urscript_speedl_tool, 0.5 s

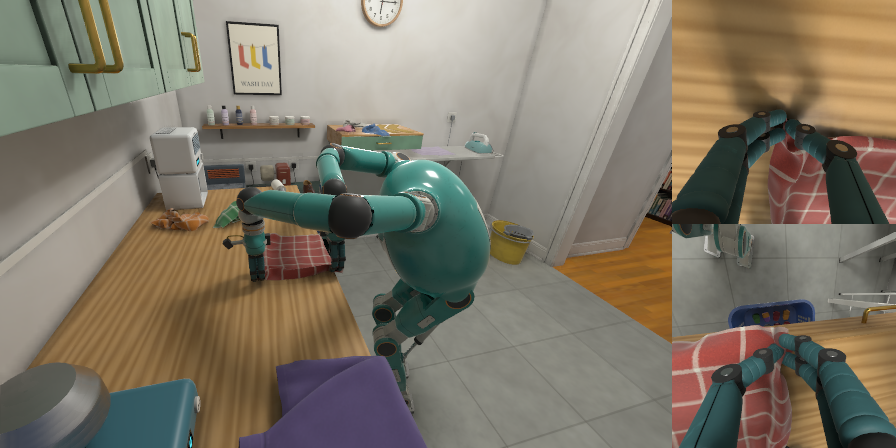R 16 533 780, 5 98 -20, 25 -20 -95, 0, tips 0 -9 146, 12 2 147, -12 3 148. L -213 536 730, -1 100 0, -25 0 97, 0, tips 0 10 146, 12 -6 148, -12 -5 147. Base. Camera 1433, 1 44 90, 100 -3 0

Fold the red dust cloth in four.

speedl(in_tool([-0.004, -0.001, -0.044, 0.01, 0.02, 0.01]), a=5) # right
rq_move(255) # right
set_thumb([0.000, 0.000, 0.000]) # right
set_index([0.000, 0.000, 0.000]) # right
set_middle([0.000, 0.000, 0.000]) # right
speedl(in_tool([0.001, 0.001, -0.044, 0.00, -0.01, 0.00]), a=5) # left
rq_move(255) # left
set_thumb([0.000, -0.002, -0.002]) # left
set_index([0.000, 0.002, -0.001]) # left
set_middle([0.000, 0.000, 0.000]) # left
set_base([0.000, 0.000, 0.000])
